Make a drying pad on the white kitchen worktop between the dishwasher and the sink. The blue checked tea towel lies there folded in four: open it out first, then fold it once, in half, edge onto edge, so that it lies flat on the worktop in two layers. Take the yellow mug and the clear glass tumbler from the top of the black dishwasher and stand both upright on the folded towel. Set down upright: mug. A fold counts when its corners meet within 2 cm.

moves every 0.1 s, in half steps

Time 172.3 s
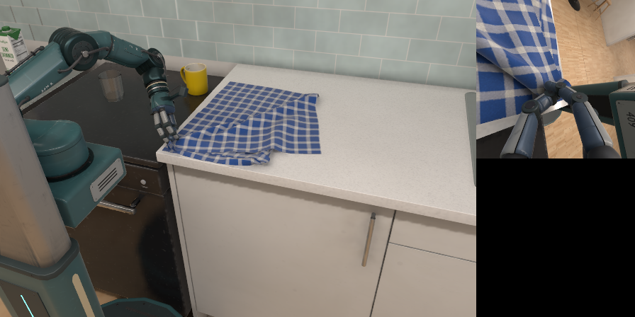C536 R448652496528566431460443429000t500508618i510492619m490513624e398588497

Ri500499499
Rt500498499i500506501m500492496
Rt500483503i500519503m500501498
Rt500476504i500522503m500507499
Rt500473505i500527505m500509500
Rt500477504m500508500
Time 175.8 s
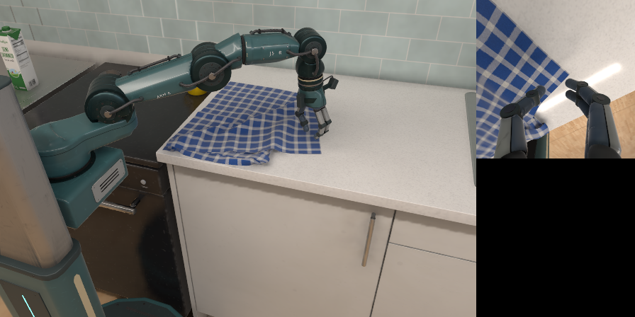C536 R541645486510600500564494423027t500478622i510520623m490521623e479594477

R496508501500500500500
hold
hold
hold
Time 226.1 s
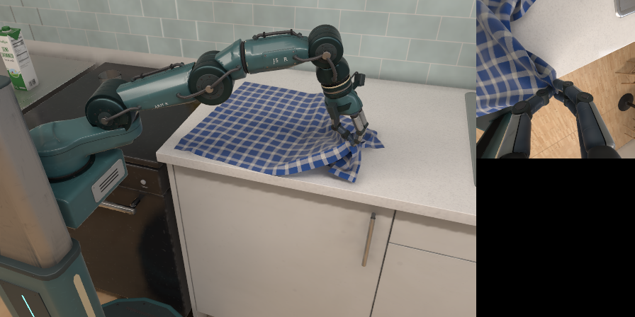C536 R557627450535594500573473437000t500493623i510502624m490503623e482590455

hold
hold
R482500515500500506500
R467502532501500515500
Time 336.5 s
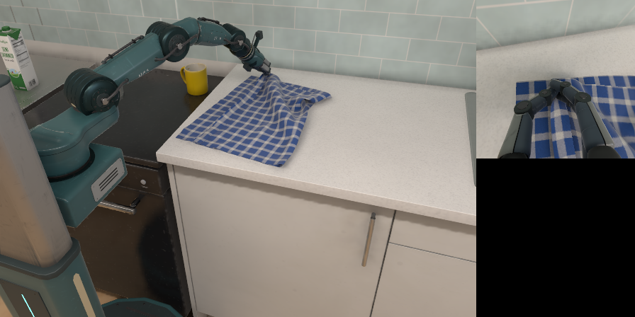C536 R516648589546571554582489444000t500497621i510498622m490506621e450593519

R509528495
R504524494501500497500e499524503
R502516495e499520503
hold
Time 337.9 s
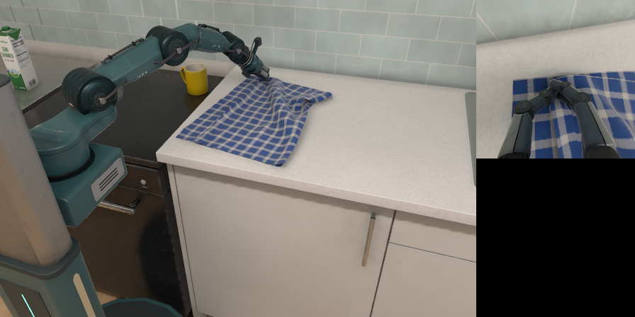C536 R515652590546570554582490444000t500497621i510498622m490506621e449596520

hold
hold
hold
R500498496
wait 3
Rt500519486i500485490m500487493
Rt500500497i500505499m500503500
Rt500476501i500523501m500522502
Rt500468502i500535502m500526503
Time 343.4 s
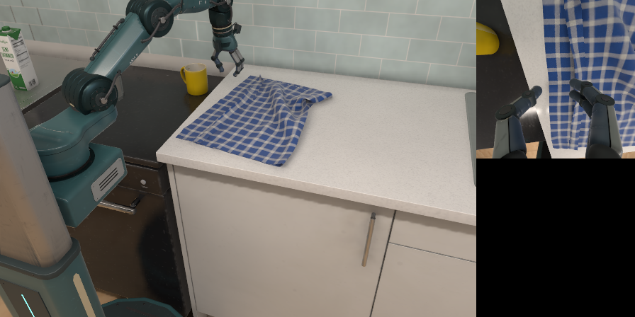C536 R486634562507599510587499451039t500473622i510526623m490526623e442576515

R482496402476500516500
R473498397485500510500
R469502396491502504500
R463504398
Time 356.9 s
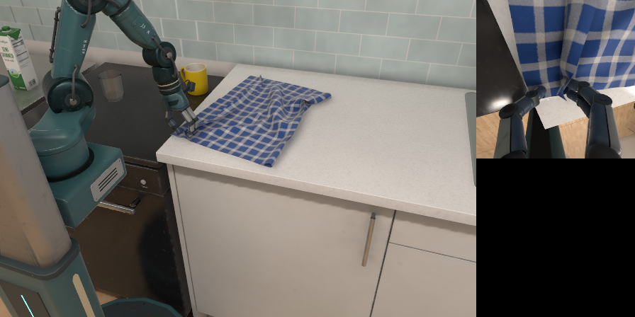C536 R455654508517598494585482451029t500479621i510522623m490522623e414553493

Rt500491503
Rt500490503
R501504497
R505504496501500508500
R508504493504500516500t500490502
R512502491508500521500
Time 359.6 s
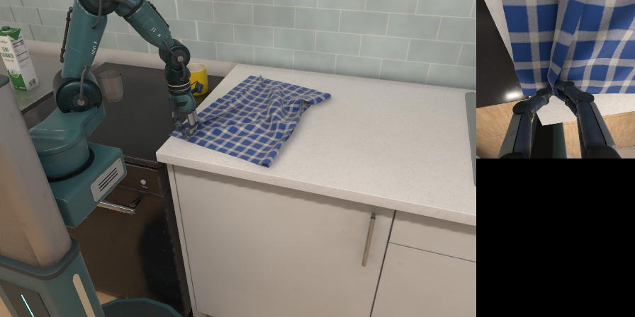C536 R457654507503600498587497450000t500492623i510504624m490506624e422554491

Rt500531479i500476485m500475485
hold
Ri500476485
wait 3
R507482497501500502500
R518464497503500503500
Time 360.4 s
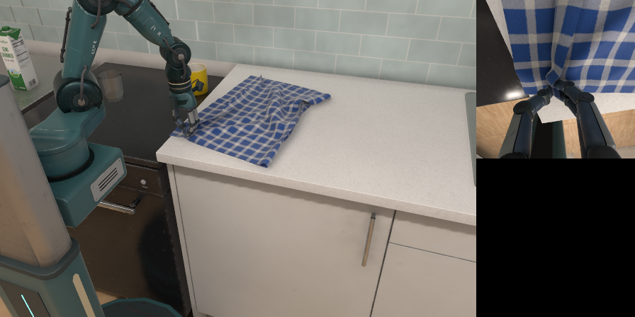C536 R457653507502600498587497450000t500494623i510504624m490505624e421553491

R526448496503500503500
R533438496501500504500m500477486
R539430496
R542430497501500502500
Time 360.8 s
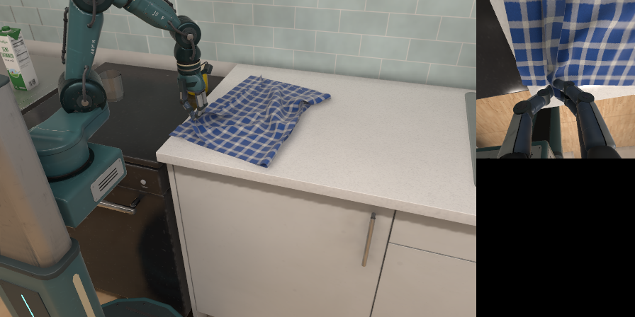C536 R465638506500600500587500450000t500494623i510504624m490504624e420552488

R542430497
R540430498
R539428500
R535428502
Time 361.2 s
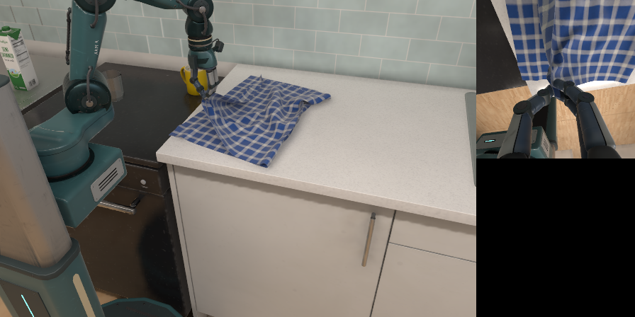C536 R473623507500600500587500450000t500494623i510504624m490504624e422551486

R529434504
R524440506
R519454505
R514466503
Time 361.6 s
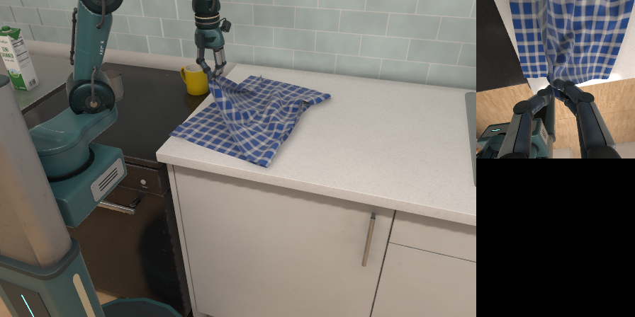C536 R478611508500600500587500450000t500494623i510504624m490504624e425551486

R507482502
hold
hold
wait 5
R490516495
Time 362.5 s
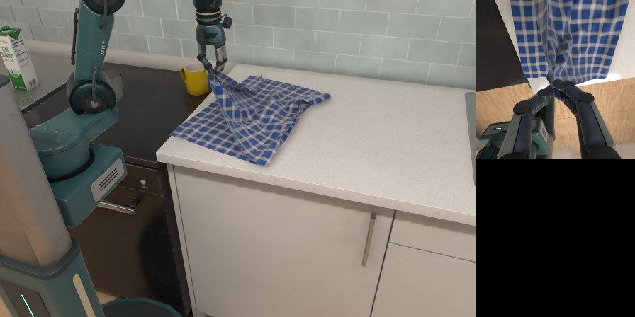C536 R479610508500600500587500450000t500494623i510504624m490504624e426552486

R476536494500502500500
R467548493500504500500
R464552495
R461554498502502499500
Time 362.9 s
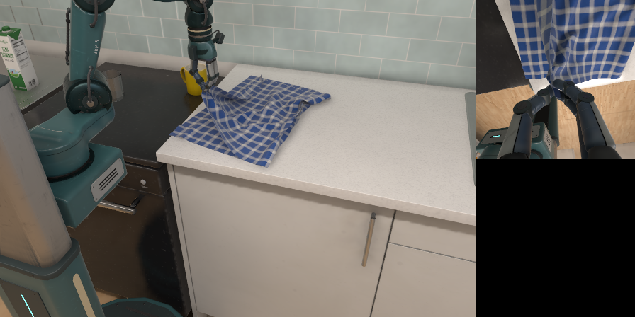C536 R472621508500600500586500449000t500494623i510504624m490504624e421551486

R460554501502502499500
R458552501500502500500
R458552501500502500500
R461554500500504500500
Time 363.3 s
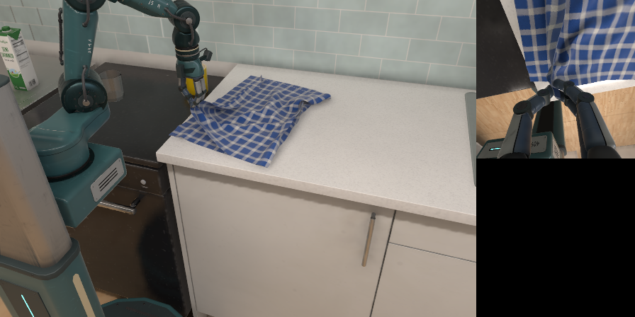C536 R463633508500600501585500447000t500494623i510504624m490504624e416550486

R465556498
R470558499500502500500e498508516
R472556500500502500500
R478550500
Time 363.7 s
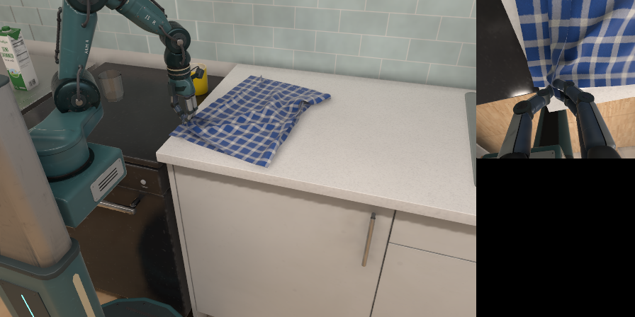C536 R456645509500600500584500445000t500494623i510504624m490504624e416552489

R489540500
R496522500
hold
hold
hold
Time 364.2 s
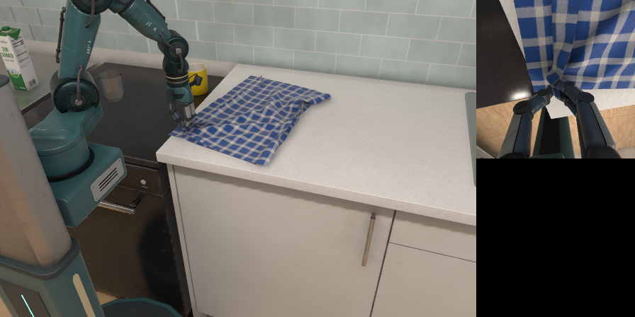C536 R455649509500600500584500446000t500494623i510504624m490504624e418553491

R499508498504500511500
R496516501507500525500
R497518503510500531500
R498516505511500528500
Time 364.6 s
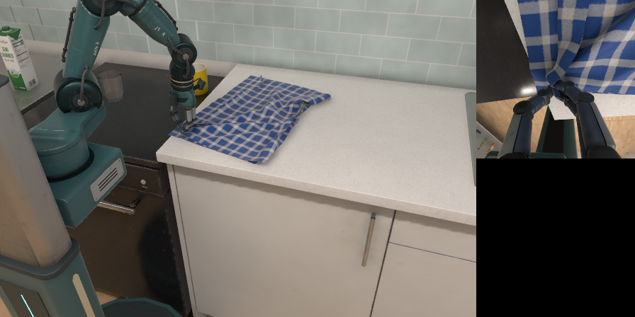C536 R454652510486599504583514446000t500494623i510504624m490504624e425555491

R498510501509500518500
hold
hold
hold
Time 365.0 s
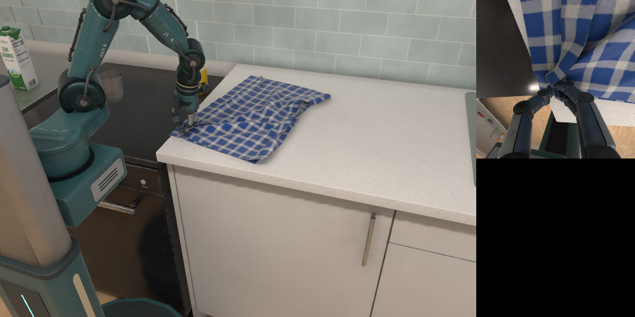C536 R454653510478597508581523446000t500494623i510504624m490504623e429556491

hold
Rt500528480m500478487
Rt500520487i500485490m500486491
Rt500502496i500502497m500502498
Rt500488500i500513499m500513500
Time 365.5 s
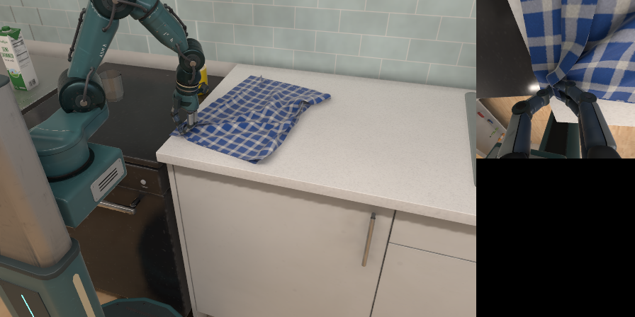C536 R454653510478597508581523446000t500493622i510505623m490505623e429556491

Rt500486500i500515499m500515500
Rt500487501i500514501m500514501
Rt500494500i500507500m500506500
Rt500499500i500502500
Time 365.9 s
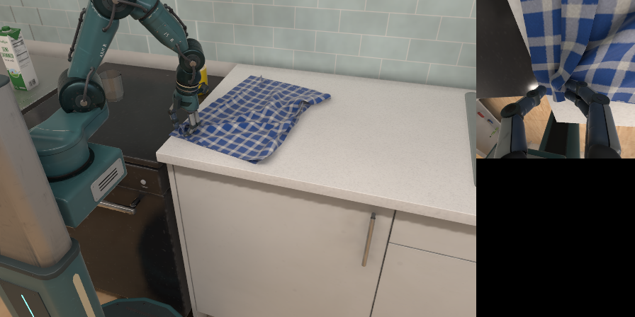C536 R453653510478597508581523446024t500480622i510519623m490519623e429556491

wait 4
R500498500
R493498505498500501500
R487496509
R483496511
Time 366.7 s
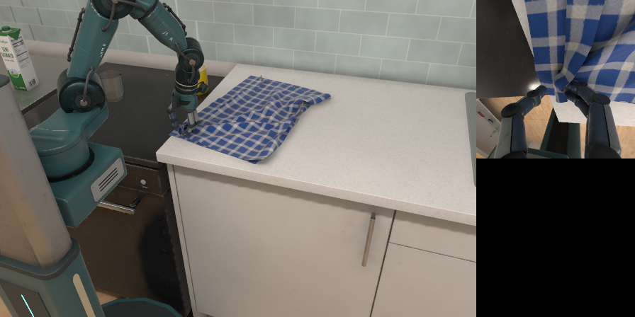C536 R452653512478597507581522446024t500480622i510519623m490519623e428556492

R482496513
R480498514
R480498516
R492500523
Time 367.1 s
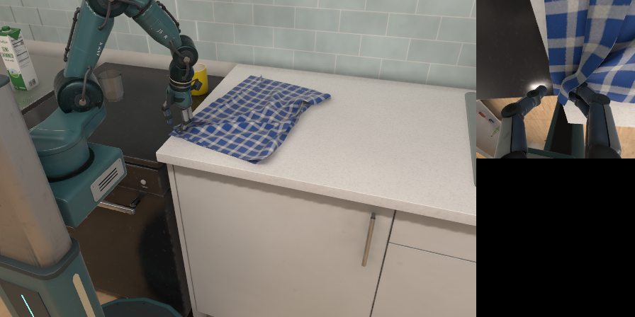C536 R448653515478597507581522446024t500480622i510519623m490519623e425556493

R505500530500502500500
R517500534
R526498535
R533498535500502500500
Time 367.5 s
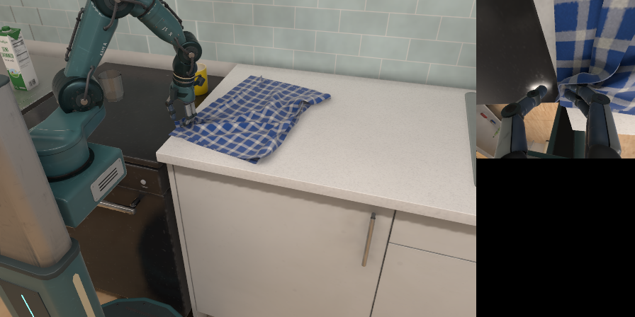C536 R450653522478597507581522445024t500480622i510519623m490519623e427558497

R534498534
R533500535
R533500536502502499500
R533498536
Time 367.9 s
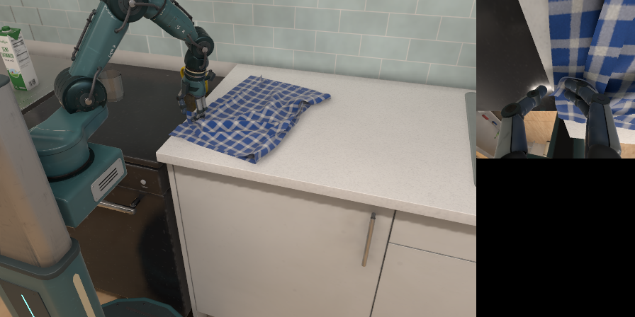C536 R458653531478597507580522444024t500480622i510519623m490519623e433562501

R533498535
R533500535500502500500
R533500535
R532498533
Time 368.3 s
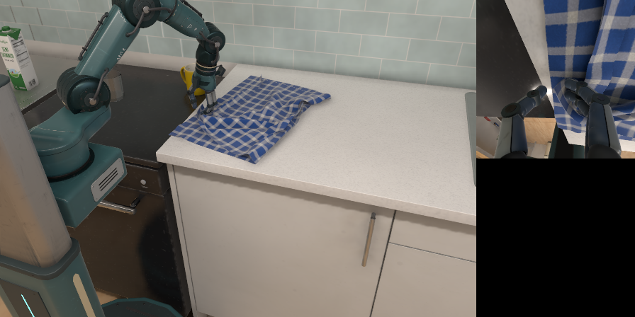C536 R465653539478597506580522443024t500480622i510519623m490519623e438567506

R526498529
R517500515
R506500504
R500498500502502499500
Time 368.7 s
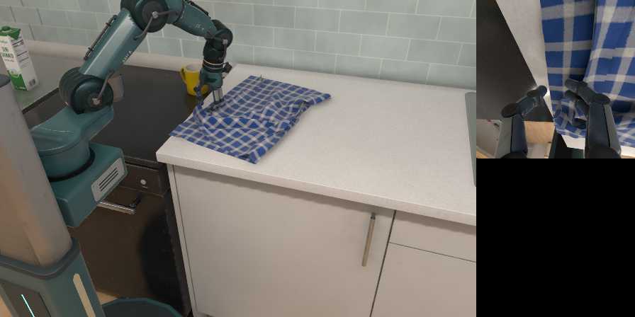C536 R469653543478597507580522444024t500480622i510519623m490519623e441570508

R499498498
hold
hold
hold
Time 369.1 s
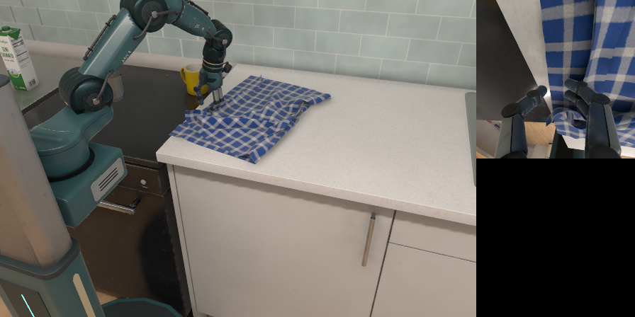C536 R469652543478597507579522443024t500480622i510519623m490519623e441570507

hold
hold
hold
hold
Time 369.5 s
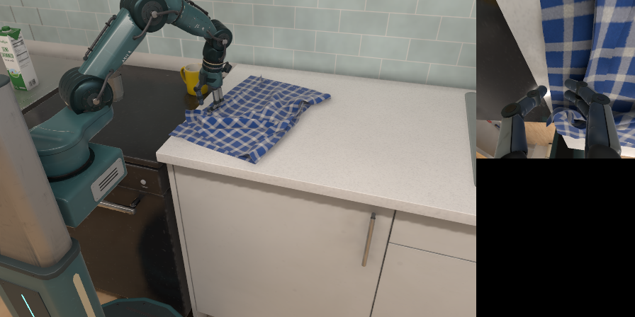C536 R469652543478597507579522443024t500480622i510519623m490519623e441570507

hold
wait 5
R499474498t500497500i500503500m500503500
R499450496t500495500i500505500m500505500
R491442487498506494500
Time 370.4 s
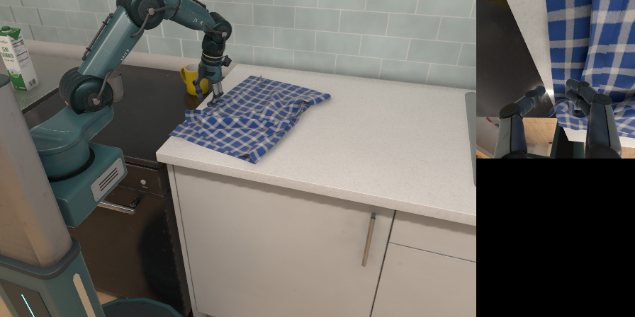C536 R469646543479597508579521442030t500477622i510522623m490522623e440567506

R480450476495514491500
R469470465492522486500
R465490458492526484500
R462500457489528483500
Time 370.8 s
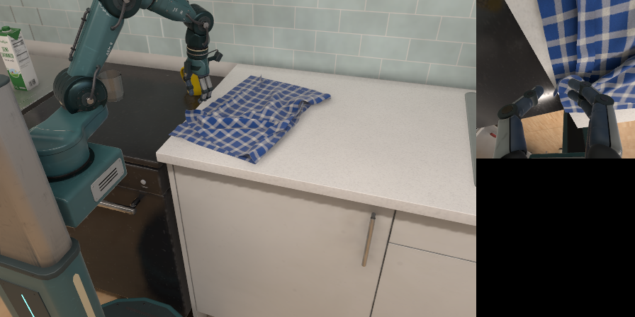C536 R462641535490599505570510429034t500475622i510524623m490524623e428559501

R465502458489528483500
R468502461490526485500
R471502464492522486500
R482500477495514491500
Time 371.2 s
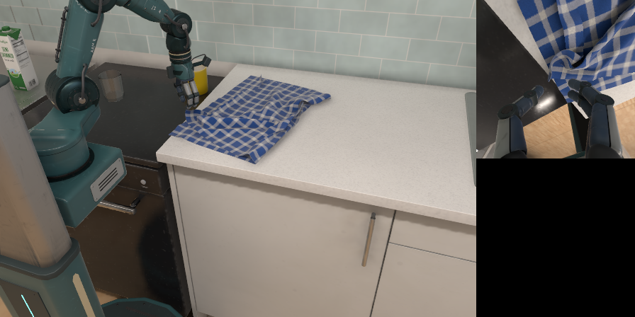C536 R455642528502600500557498418034t500475622i510524623m490524623e417555497

hold
hold
hold
R505510509500514500500t500504500i500496500m500496500
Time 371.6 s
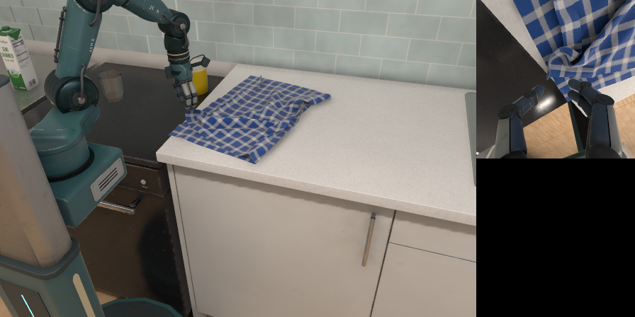C536 R456642527502600499555498416034t500475622i510524623m490524623e416554497

R510522515498528501500t500505500
R510532515498526501500t500505500i500496500m500496500
R508536510500518500500t500501500i500500501m500500501
R503536503500510500500t500507498i500495499m500495499
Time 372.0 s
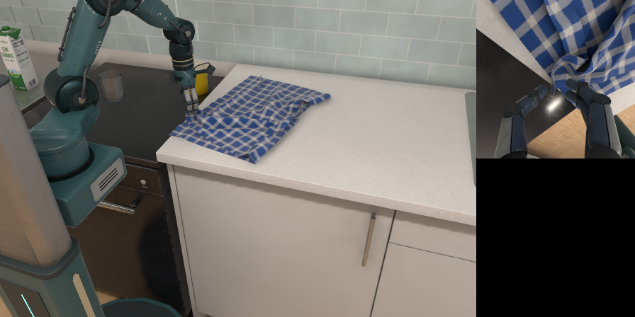C536 R457649531502600497540497408026t500480622i510521623m490521623e420558502

R502530499t500501500i500497500m500497500
R501516497t500506499i500495499m500495499
Rt500498501i500501501m500501501
Ri500500501m500501501
hold
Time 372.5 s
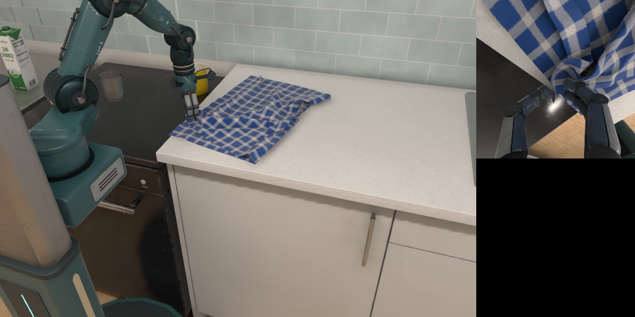C536 R457652531502600497539497408021t500482622i510518623m490518623e422559503

hold
Rt500504500i500495500m500495500
Rt500505500i500494500m500494500
Rt500505500i500494499m500494499
Rt500505500i500494499m500494499
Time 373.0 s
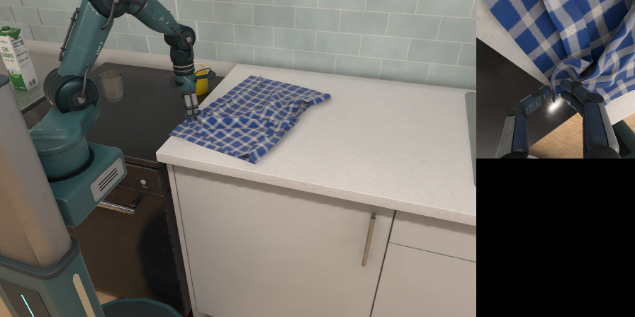C536 R457652531502600497539497408011t500487622i510512623m490513623e422559503

Rt500505500i500494500m500494500
Rt500505500
Rt500505500i500495500m500495500
Rt500505500i500494500m500494500
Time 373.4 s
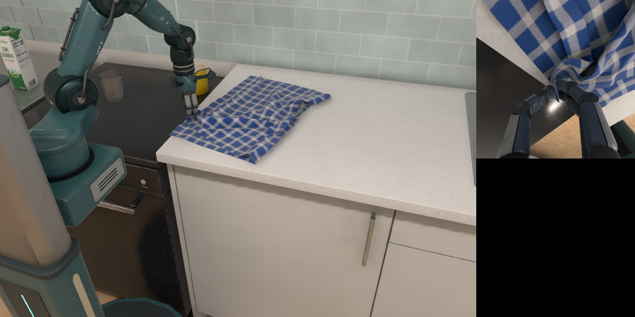C536 R457652531502600497539497408000t500492622i510506623m490507623e422559503

Rt500505500i500494500m500494500
Rt500505500i500494500m500494500
Rt500506499i500494499m500494499
Rt500507497i500493497m500494497
Rt500518490i500484492m500484492
Rt500527482i500477486m500477486
Rt500529479i500475484m500475485
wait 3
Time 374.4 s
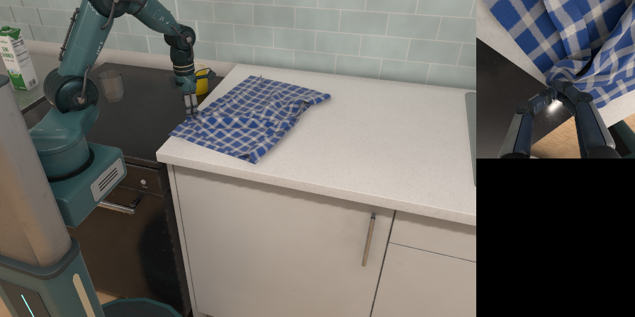C536 R457652531502600497539497408000t500496622i510501623m490502624e422559503

R506482487503494501500i500477486
R512464476503486503500
R516454468503482503500
R515452466503480501500
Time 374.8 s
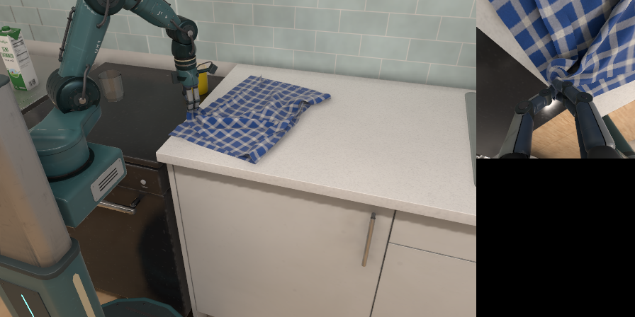C536 R459644526501600499548499413000t500497622i510501623m490502623e421556499

R509456462497476497500
R504464460491474493500t500527481
R498474460486472491500
R494482462484472487500
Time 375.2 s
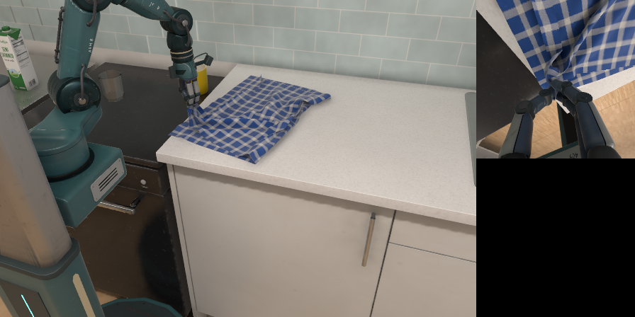C536 R460638518507600493564490424000t500497622i510500623m490501623e416553494

R492488462483472485500
R491490465481472484500
R489500470479478480500
R485510478478484476500
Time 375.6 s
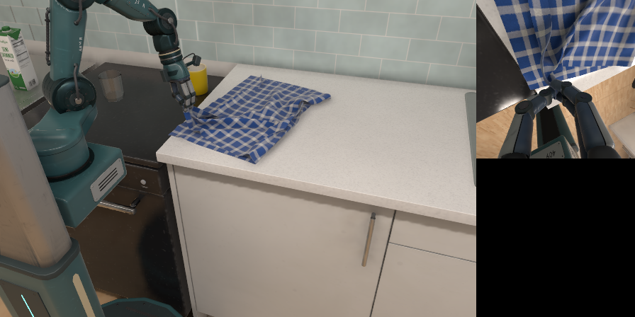C536 R458636512520597484574474438000t500497622i510500623m490501623e408551492

R482518486479488474500
R481524490478490472500
R479526491478490472500
R480528493478490472500
